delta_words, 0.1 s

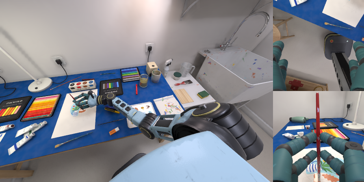R -383 492 338, -100 0 -8, -8 0 100, 3, tips 19 -10 131, 19 10 131, -19 10 131, -19 -10 131. L -502 210 78, 0 100 0, 83 0 56, 112, tips 19 66 131, 19 -66 131, -19 -66 131, -19 66 131. Base. Head -34 49. Camera 613, 0 75 66, 100 0 0

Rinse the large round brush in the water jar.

R right 1 up 2 tipaway 0 close 3t500502499i500496498m500496498r500504498 L right 0 tipaway 0
